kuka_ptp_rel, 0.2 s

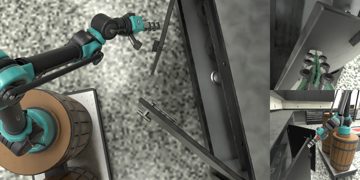R joints 52 22 150 -34 50 139, 515 -606 846, 5 -77 -64, 0 64 -77, 0. Camera 173 -462 1987, 10 -1 -100, -19 -98 -1

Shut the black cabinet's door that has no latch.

PTP_REL {A1 4.22, A2 1.54, A3 -0.83, A4 3.20, A5 -2.80, A6 -6.53}
GRIP(0.5)
